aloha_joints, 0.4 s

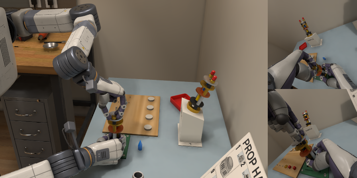R joints 21 50 -39 106 94 -17 27, 539 -107 864, 5 93 -36, 99 -1 12, 7, tips 22 31 124, 17 63 125, 6 43 72, -10 40 64, -21 39 58. L joints 99 -10 -95 77 66 -104 116, 537 -120 964, 2 2 -100, -84 -55 -3, 13, tips 15 -33 124, 24 -60 125, 7 -61 125, -10 -41 56, -22 -41 51. Torso joints 629. Base. Camera 677 -841 1475, -9 86 -50, 99 11 1
[1.720, -0.168, -1.662, 1.348, 1.151, -1.818, 2.030, 0.13, 0.015, -0.033, 0.124, 0.024, -0.060, 0.125, 0.007, -0.061, 0.125, -0.010, -0.041, 0.056, -0.022, -0.041, 0.051, 0.362, 0.865, -0.689, 1.854, 1.642, -0.294, 0.473, 0.08, 0.022, 0.031, 0.124, 0.017, 0.063, 0.125, 0.006, 0.043, 0.072, -0.010, 0.040, 0.064, -0.021, 0.039, 0.058, 0.629, 0.000, 0.000, 0.000]

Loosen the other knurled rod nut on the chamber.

[1.681, 0.078, -1.609, 1.623, 1.022, -1.426, 1.440, 0.16, 0.015, -0.031, 0.124, 0.023, -0.063, 0.125, 0.006, -0.062, 0.125, -0.010, -0.040, 0.060, -0.021, -0.040, 0.054, 0.363, 0.859, -0.702, 1.836, 1.632, -0.304, 0.472, 0.09, 0.015, 0.030, 0.124, 0.015, 0.063, 0.125, 0.006, 0.043, 0.072, -0.010, 0.040, 0.064, -0.021, 0.039, 0.058, 0.628, 0.000, 0.000, 0.000]
